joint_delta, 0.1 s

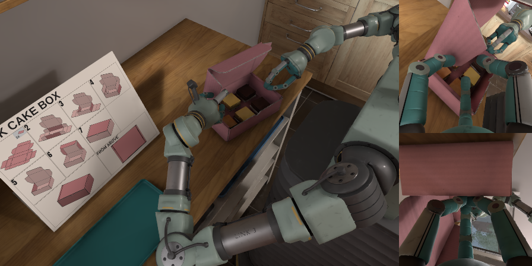R joints 54 76 -70 131 -80 30 73, 398 -162 943, 31 84 -46, -74 51 44, 0, tips 0 -4 146, 3 6 145, -6 4 148. L joints 50 46 -50 116 -91 51 -77, 468 38 993, 16 -94 -31, -45 -35 82, 39, tips 0 28 146, 23 -14 147, -24 -14 146. Torso joints 324. Base. Camera 103 619 1686, 37 -50 -78, -79 -61 1

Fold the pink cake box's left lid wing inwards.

R493498495499496492498533t500524484i476481477m532481472 L503495496501495500505497t500499499i497503498m500500500 B500500500
